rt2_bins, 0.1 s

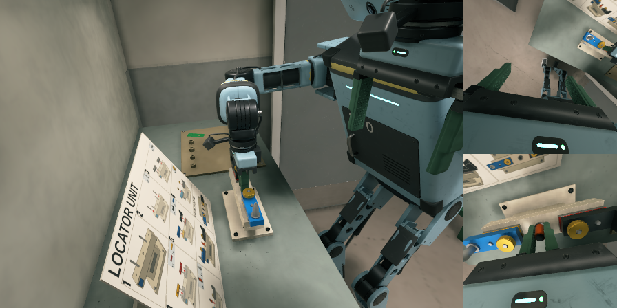R 499 -46 954, 1 -1 -100, -20 -98 1, 17. L 433 291 1239, 0 0 -100, 0 -100 0, 110. Base. Camera 721 501 1407, -28 -81 -51, -93 36 -5

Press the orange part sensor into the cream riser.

0 128 128 128 128 128 128 190 128 128 128 128 128 128 0 128 128 128
